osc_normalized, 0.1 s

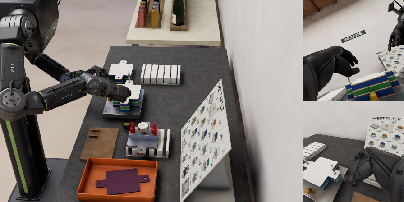R 443 -167 974, 0 64 -77, 100 0 0, 35, tips 13 7 104, 13 72 105, 5 37 63, -8 34 55, -18 33 50. L 337 16 936, 89 -33 -31, -37 -16 -91, 11, tips 13 -28 104, 20 -51 106, 5 -51 105, -8 -34 55, -17 -33 50. Base. Camera 698 -1558 1882, -8 83 -56, 100 8 -1

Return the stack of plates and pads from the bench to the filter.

[0.000, 0.000, 0.000, 0.000, 0.000, 0.000, 0.13, 0.000, 0.000, 0.000, 0.000, 0.000, 0.000, 0.000, 0.000, 0.000, 0.000, 0.000, 0.000, 0.000, 0.000, 0.000, 0.001, 0.077, 0.050, 0.001, 0.081, -0.014, 0.73, 0.000, 0.000, 0.000, 0.000, 0.000, 0.000, 0.000, 0.000, 0.000, 0.000, 0.000, 0.000, 0.000, 0.000, 0.000, 0.000, 0.000, 0.000]
